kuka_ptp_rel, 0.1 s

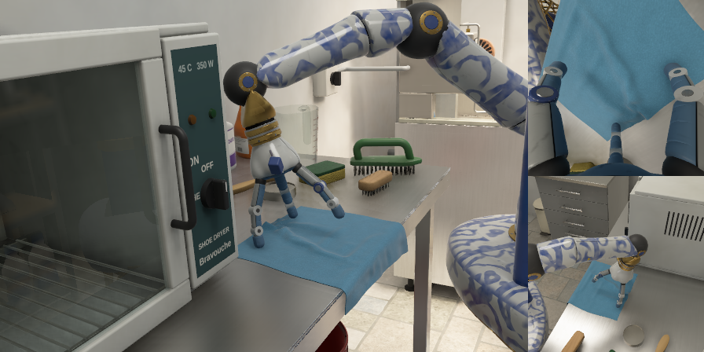R joints -63 43 29 69 -9 87 39, 114 490 27, -20 -25 -95, 60 73 -32, 142, tips 0 -82 147, 69 41 147, -68 39 148. Torso joints 405. Camera -704 714 374, 93 -20 -30, -23 -97 -7

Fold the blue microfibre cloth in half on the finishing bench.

PTP_REL {A1 -0.09, A2 0.58, A3 -0.12, A4 -1.09, A5 -0.17, A6 0.61, A7 -0.30}
SET_index({index_x 0.9, index_y -0.2, index_z 0.2})
SET_middle({middle_x -1.4, middle_y 0.4, middle_z -0.2})
